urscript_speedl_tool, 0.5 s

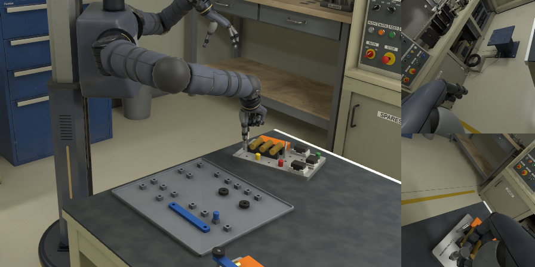R 168 707 1599, -1 100 -1, 28 1 96, 6, tips 16 31 124, 17 59 125, 7 45 63, -10 42 56, -22 41 51. L 94 547 2091, 0 100 0, -100 0 -3, 96, tips 15 12 123, 21 -106 124, 4 -106 125, -12 -107 122, -28 -104 102. Base. Camera 802, 1 41 91, 100 -3 0

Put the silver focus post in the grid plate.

speedl(in_tool([-0.005, 0.010, 0.028, 0.00, 0.00, 0.00]), a=5) # right
rq_move(255) # right
set_thumb([0.000, 0.000, 0.000]) # right
set_index([0.000, 0.000, 0.000]) # right
set_middle([0.000, 0.000, 0.000]) # right
set_ring([0.000, 0.000, 0.000]) # right
set_little([0.000, 0.000, 0.000]) # right
speedl(in_tool([0.000, 0.000, 0.000, 0.00, 0.00, 0.00]), a=5) # left
rq_move(0) # left
set_thumb([0.000, 0.000, 0.000]) # left
set_index([0.000, 0.000, 0.000]) # left
set_middle([0.000, 0.000, 0.000]) # left
set_ring([0.000, 0.000, 0.000]) # left
set_little([0.000, 0.000, 0.000]) # left
set_base([0.000, 0.000, 0.000])
